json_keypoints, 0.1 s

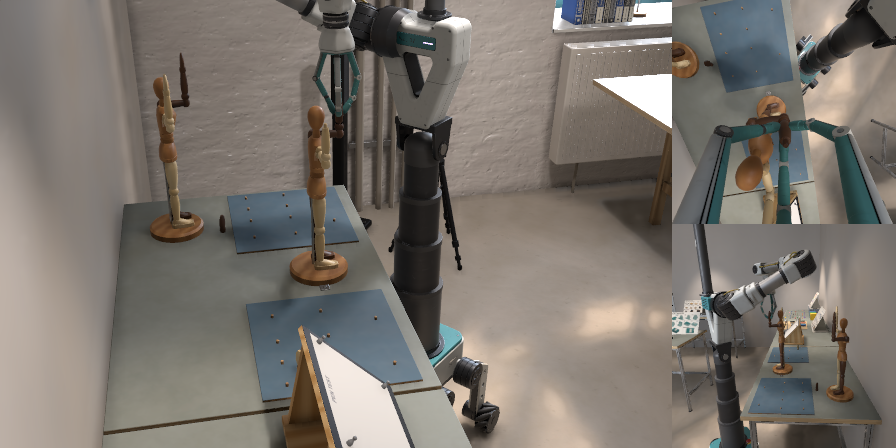R 331 -40 406, -2 2 -100, -17 99 2, 14, tips 0 -13 199, 13 7 199, -11 6 199. Base. Camera 1739 1081 1050, -69 -55 -47, -62 78 0
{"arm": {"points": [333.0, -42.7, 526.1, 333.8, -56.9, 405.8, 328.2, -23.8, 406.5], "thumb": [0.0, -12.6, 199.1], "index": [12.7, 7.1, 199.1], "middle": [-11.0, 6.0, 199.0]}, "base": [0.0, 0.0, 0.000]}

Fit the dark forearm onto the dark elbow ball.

{"arm": {"points": [333.3, -42.4, 519.2, 333.1, -49.8, 399.0, 329.8, -30.0, 399.5], "thumb": [0.0, 0.2, 195.1], "index": [-4.8, -2.3, 191.7], "middle": [5.7, -3.7, 191.5]}, "base": [-0.1, 0.1, 0.000]}
